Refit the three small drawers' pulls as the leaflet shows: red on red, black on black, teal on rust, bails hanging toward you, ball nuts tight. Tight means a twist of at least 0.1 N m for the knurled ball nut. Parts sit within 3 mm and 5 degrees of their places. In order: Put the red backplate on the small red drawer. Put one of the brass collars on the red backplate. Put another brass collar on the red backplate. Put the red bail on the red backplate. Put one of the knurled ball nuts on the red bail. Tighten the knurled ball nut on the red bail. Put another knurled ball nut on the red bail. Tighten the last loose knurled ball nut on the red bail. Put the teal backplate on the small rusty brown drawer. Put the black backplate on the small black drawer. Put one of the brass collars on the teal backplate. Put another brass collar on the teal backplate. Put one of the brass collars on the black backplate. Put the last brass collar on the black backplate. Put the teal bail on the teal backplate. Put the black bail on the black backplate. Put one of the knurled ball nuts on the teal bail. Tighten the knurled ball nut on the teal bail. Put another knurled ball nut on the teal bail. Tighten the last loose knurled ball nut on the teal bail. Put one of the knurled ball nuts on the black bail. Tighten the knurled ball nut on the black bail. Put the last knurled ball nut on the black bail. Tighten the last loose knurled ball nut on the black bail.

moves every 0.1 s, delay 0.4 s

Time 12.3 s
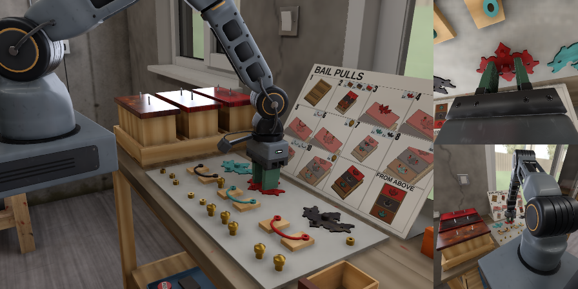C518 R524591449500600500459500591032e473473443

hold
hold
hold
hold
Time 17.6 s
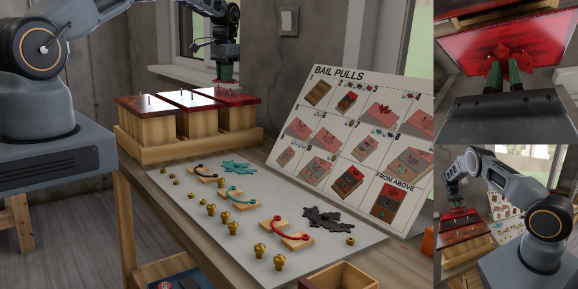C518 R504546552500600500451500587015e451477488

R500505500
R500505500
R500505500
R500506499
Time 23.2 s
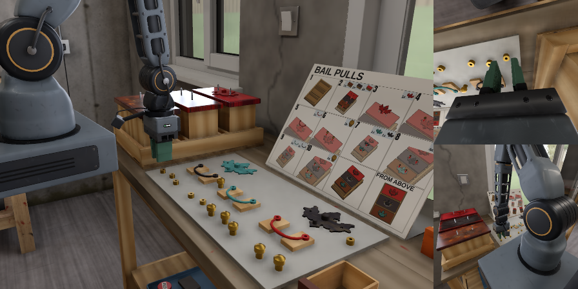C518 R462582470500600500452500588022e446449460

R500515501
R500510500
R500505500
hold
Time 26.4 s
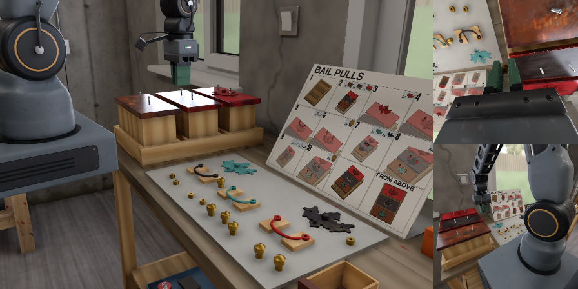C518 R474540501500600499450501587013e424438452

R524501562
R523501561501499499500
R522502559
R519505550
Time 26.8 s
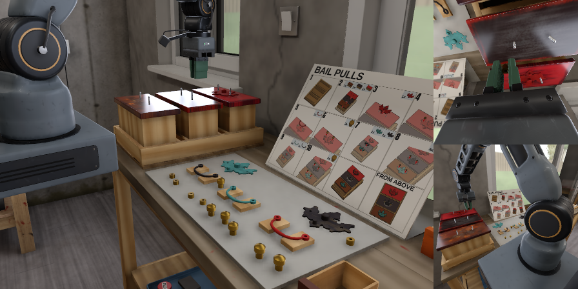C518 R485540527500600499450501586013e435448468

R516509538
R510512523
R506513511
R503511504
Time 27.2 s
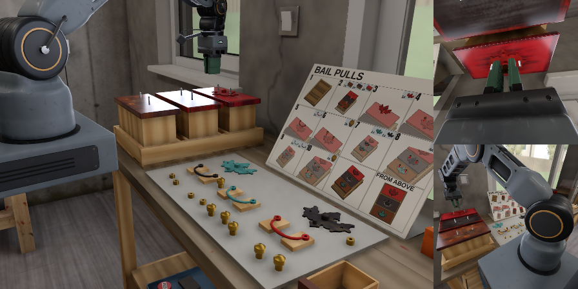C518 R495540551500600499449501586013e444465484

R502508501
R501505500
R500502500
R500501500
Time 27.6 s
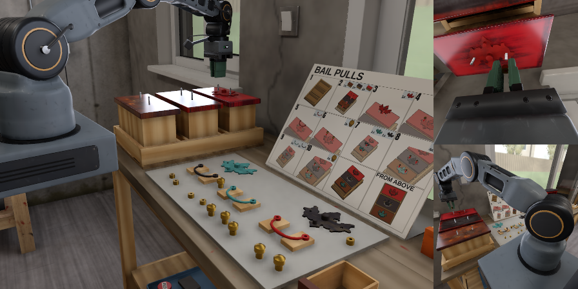C518 R499544560500600500449500586013e448481492

R500501500
hold
hold
hold
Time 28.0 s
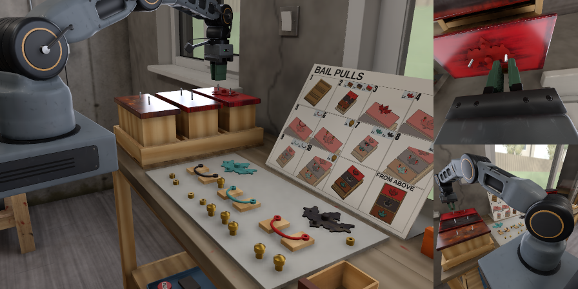C518 R499546560500600500449500586013e449482493

R499501500
R499503500
R499504500
R499505500
R499505500
R499505500
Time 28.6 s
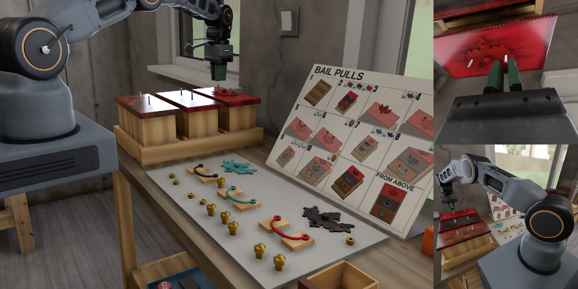C518 R499547560500600500449500586013e449482493

R500505500
R501505500
R501505500
R500506500
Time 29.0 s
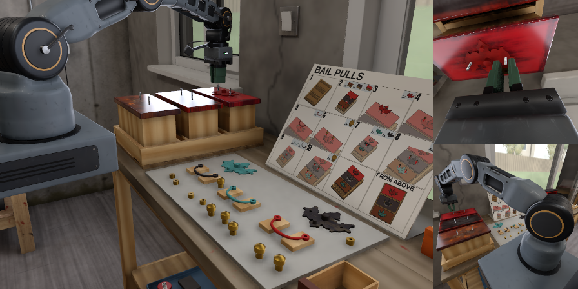C518 R498548560500600500449500586013e449483493

R500506500
R499505500
R500505500
R500505500
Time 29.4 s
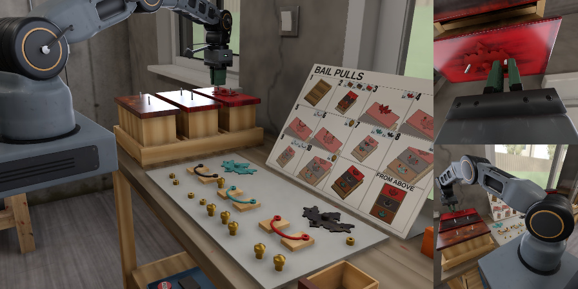C518 R498550560501600500449500586013e449483493

R500505500
R500505500
R500504500
hold
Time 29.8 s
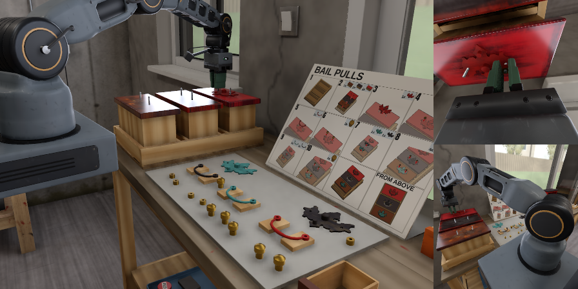C518 R498553560500600500449500586013e449484493

hold
R500501500500500501514
R500501500500500501508
hold
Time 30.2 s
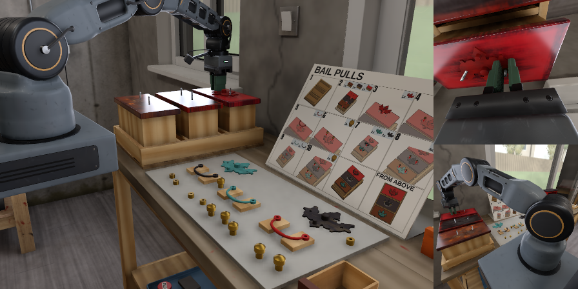C518 R498555560500600500449500586013e449485494

hold
R500499500
R500496500
R500490500
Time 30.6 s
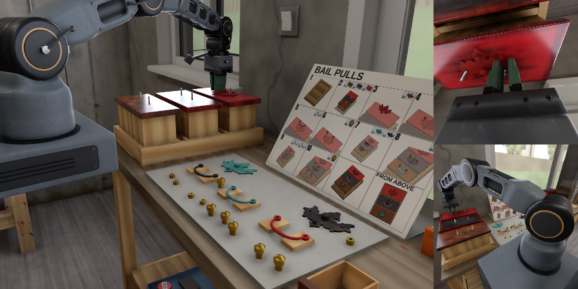C518 R498555560500600500449500586013e450485494

R499482498
R499475495500500500504
R496473485
R493475473
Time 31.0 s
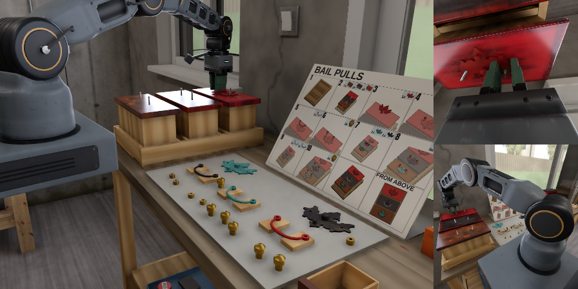C518 R498554560500600500449500586021e450485494

R488483458
R485490447500501500504
R482496440500501500497
R481499437
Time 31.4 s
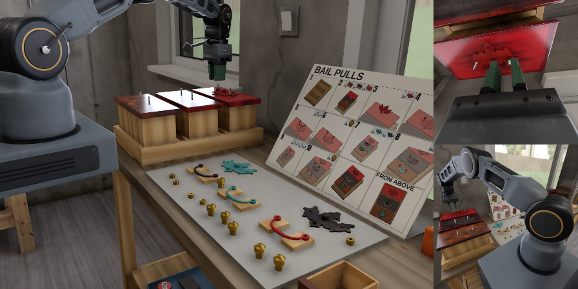C518 R497545556500600500449500586021e448478491

R481501437
R482501438499500500507
R482501439499501500500
R483501439
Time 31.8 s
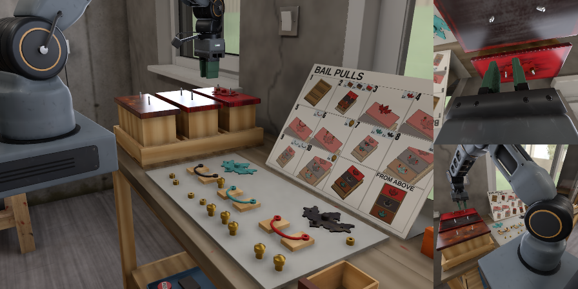C518 R490541534500600501450499586025e442457477

R484500438
R485501439
R485508444
R486518450499501501500
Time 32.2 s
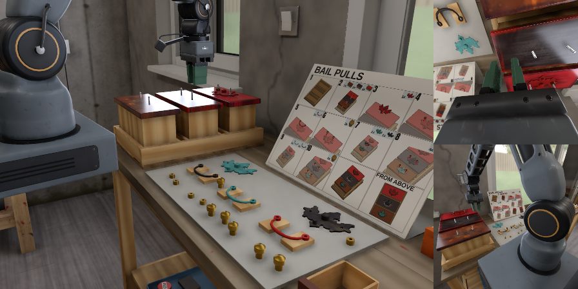C518 R482542508501600501450500587022e433444462

R488531456
R491541462
R492548467
R492550472
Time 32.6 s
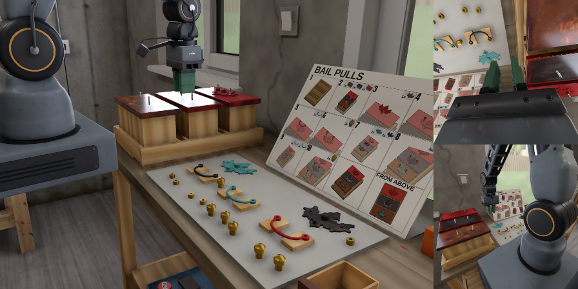C518 R476543486501600501450499587022e424437448

R493550477
R495546483
R497536489
R499526495500501499500
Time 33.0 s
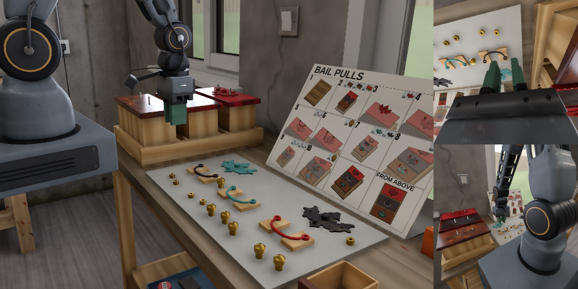C518 R471561468499600500451499587022e430438447

R500516498
R500508500
R500503500
hold
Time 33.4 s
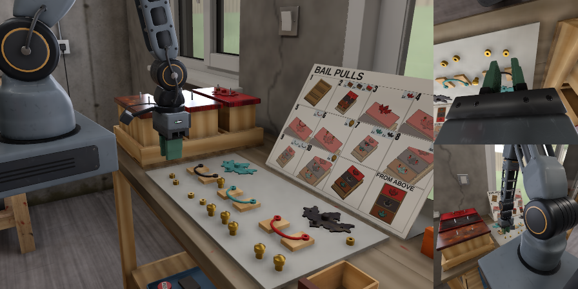C518 R469579462499600500451500587022e446447452

hold
hold
R501502501
R501506501
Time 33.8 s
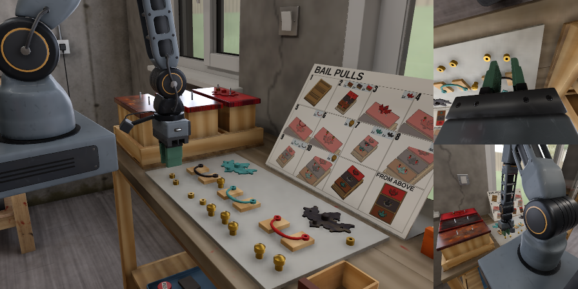C518 R468582462500600500452500588022e450450454

R501511501
R500515501
R500516501
R501514501
R501510501
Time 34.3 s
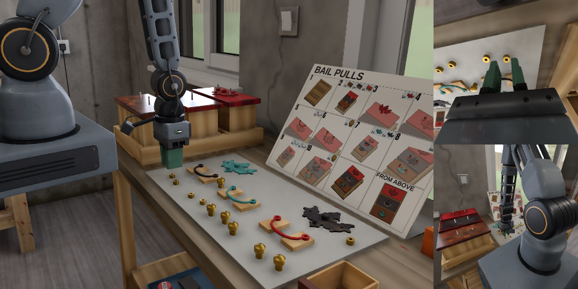C518 R469584462500600500452500588022e451451454

R500506500
hold
hold
hold
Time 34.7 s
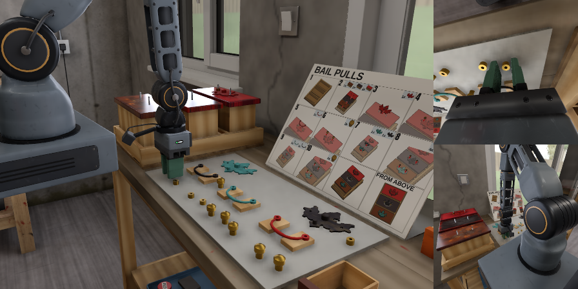C518 R469590463500600500452500588022e456456457

R500500500500500500478
hold
hold
hold
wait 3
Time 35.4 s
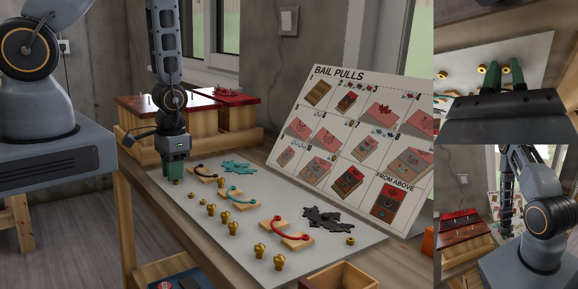C518 R469591463500600500452500588022e457457457

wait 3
R500496501
R501491501
R501480502
R501470505
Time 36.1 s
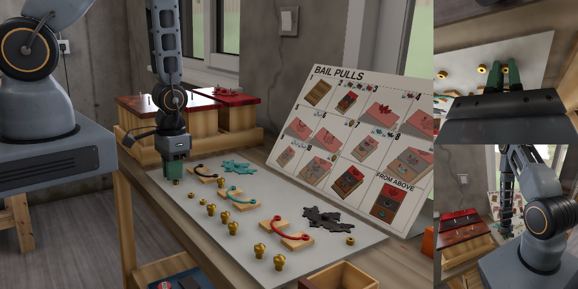C518 R469591463500600500452500588013e457457457

R504458511
R507450517500499501500
R511445523
R513444527
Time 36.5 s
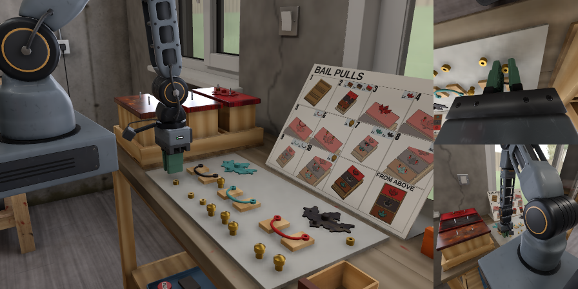C518 R469585463500600500452500588013e454454456

R514445530
R515448532500499500500
R517457536
R520466542
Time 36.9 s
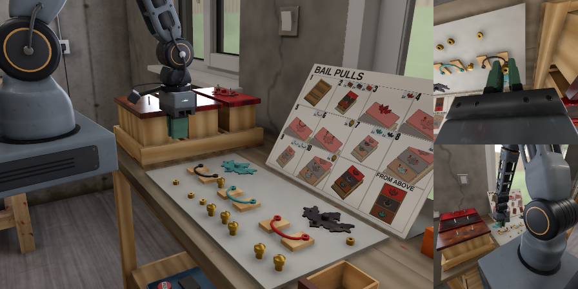C518 R473564471500600500451500587013e437442451

R523479551
R525491556
R527498560
R527501559500499500500
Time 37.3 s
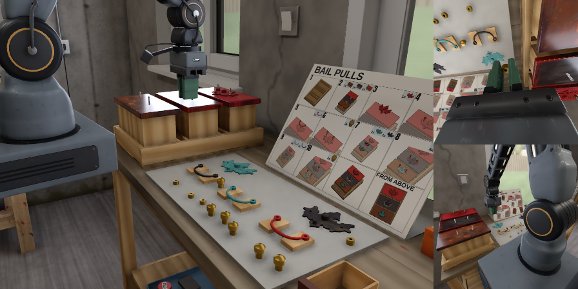C518 R480544485500600500450500587013e427438449

R528501559
R529500559
R529501556
R526503552501499500500
